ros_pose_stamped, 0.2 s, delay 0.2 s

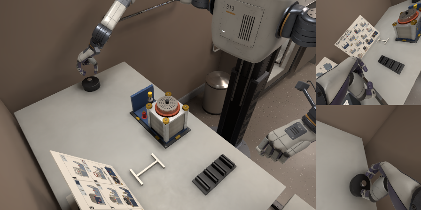R 553 -531 988, 0 1 -100, 78 -62 -1, 42, tips 15 18 124, 24 75 125, 7 75 125, -10 40 66, -21 39 60. L 433 354 1098, 0 0 -100, -88 48 0, 20, tips 17 -23 106, 17 -72 108, 6 -44 74, -10 -40 66, -22 -39 59. Base. Camera 907 404 1678, -46 -53 -71, -73 68 -3
right_pose: {position: {x: 0.5525, y: -0.5312, z: 0.9882}, orientation: {x: -0.901, y: -0.434, z: 0.000, w: 0.003}}
right_gripper: {position: 0.0420}
right_thumb: {thumb_x: 0.0148, thumb_y: 0.0182, thumb_z: 0.1243}
right_index: {index_x: 0.0241, index_y: 0.0754, index_z: 0.1251}
right_middle: {middle_x: 0.0067, middle_y: 0.0750, middle_z: 0.1253}
right_ring: {ring_x: -0.0098, ring_y: 0.0404, ring_z: 0.0662}
right_little: {little_x: -0.0213, little_y: 0.0389, little_z: 0.0596}
left_pose: {position: {x: 0.4328, y: 0.3539, z: 1.0983}, orientation: {x: 0.512, y: -0.859, z: -0.001, w: 0.002}}
left_gripper: {position: 0.0201}
left_thumb: {thumb_x: 0.0167, thumb_y: -0.0227, thumb_z: 0.1060}
left_index: {index_x: 0.0166, index_y: -0.0718, index_z: 0.1080}
left_middle: {middle_x: 0.0063, middle_y: -0.0439, middle_z: 0.0738}
left_ring: {ring_x: -0.0100, ring_y: -0.0404, ring_z: 0.0660}
left_little: {little_x: -0.0216, little_y: -0.0393, little_z: 0.0593}
base: {forward: 0.0000, left: 0.0000, turn_left: 0.000}

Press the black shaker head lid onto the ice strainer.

right_pose: {position: {x: 0.5571, y: -0.5518, z: 0.9605}, orientation: {x: -0.918, y: -0.397, z: -0.002, w: 0.001}}
right_gripper: {position: 0.0421}
right_thumb: {thumb_x: 0.0149, thumb_y: 0.0185, thumb_z: 0.1243}
right_index: {index_x: 0.0241, index_y: 0.0750, index_z: 0.1251}
right_middle: {middle_x: 0.0067, middle_y: 0.0750, middle_z: 0.1252}
right_ring: {ring_x: -0.0099, ring_y: 0.0404, ring_z: 0.0658}
right_little: {little_x: -0.0208, little_y: 0.0390, little_z: 0.0590}
left_pose: {position: {x: 0.4327, y: 0.3541, z: 1.0983}, orientation: {x: 0.512, y: -0.859, z: 0.000, w: 0.002}}
left_gripper: {position: 0.0198}
left_thumb: {thumb_x: 0.0170, thumb_y: -0.0228, thumb_z: 0.1065}
left_index: {index_x: 0.0165, index_y: -0.0723, index_z: 0.1082}
left_middle: {middle_x: 0.0064, middle_y: -0.0431, middle_z: 0.0735}
left_ring: {ring_x: -0.0095, ring_y: -0.0401, ring_z: 0.0660}
left_little: {little_x: -0.0214, little_y: -0.0394, little_z: 0.0593}
base: {forward: 0.0000, left: 0.0001, turn_left: 0.000}
